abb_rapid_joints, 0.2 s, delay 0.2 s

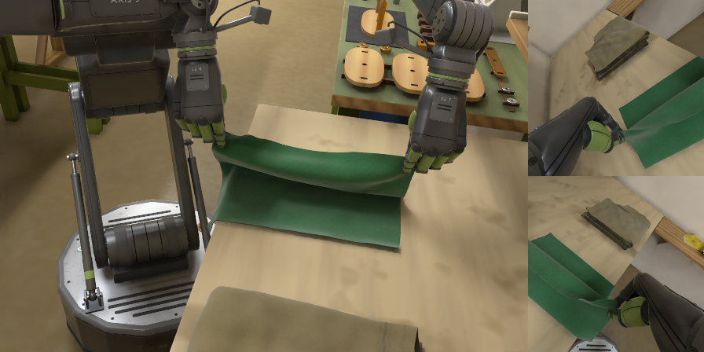R joints 91 2 -95 104 65 -91 126, 386 110 908, -16 23 -96, 93 -30 -23, 0, tips 15 39 125, 17 51 125, 6 45 63, -10 43 56, -22 42 51. L joints 90 62 -92 79 98 -65 -13, 532 382 909, -22 6 -97, -86 47 23, 0, tips 14 -38 125, 17 -49 125, 6 -45 63, -10 -43 56, -22 -42 51. Torso joints 379. Base. Camera 1055 -69 1383, -73 29 -62, 32 95 6
T_ROB_R: MoveAbsJ [91.1,1.7,-94.7,104.5,64.9,-90.9,126.1], vmax, fine, tool0;
T_ROB_R: g_MoveTo 0.0;
T_ROB_R: Set_thumb [15.0,39.4,125.5];
T_ROB_R: Set_index [16.8,50.7,125.4];
T_ROB_R: Set_middle [6.2,44.9,62.7];
T_ROB_R: Set_ring [-10.4,42.8,55.9];
T_ROB_R: Set_little [-21.8,41.7,51.3];
T_ROB_L: MoveAbsJ [89.5,62.5,-91.9,78.6,98.2,-64.9,-13.1], vmax, fine, tool0;
T_ROB_L: g_MoveTo 0.0;
T_ROB_L: Set_thumb [14.1,-37.9,125.3];
T_ROB_L: Set_index [17.1,-48.9,124.9];
T_ROB_L: Set_middle [6.4,-44.8,62.8];
T_ROB_L: Set_ring [-10.2,-42.9,56.1];
T_ROB_L: Set_little [-21.8,-41.8,51.1];
Set_torso [379.4];
Set_base [0.0,0.0,0.0];

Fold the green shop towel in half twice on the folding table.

T_ROB_R: MoveAbsJ [87.4,6.2,-95.5,100.0,65.1,-85.2,118.6], vmax, fine, tool0;
T_ROB_R: Set_thumb [16.5,54.7,120.4];
T_ROB_R: Set_index [18.8,37.6,120.6];
T_ROB_L: MoveAbsJ [87.2,53.5,-92.9,68.8,97.4,-66.2,-13.6], vmax, fine, tool0;
T_ROB_L: Set_thumb [16.5,-54.7,119.7];
T_ROB_L: Set_index [19.0,-36.1,119.8];
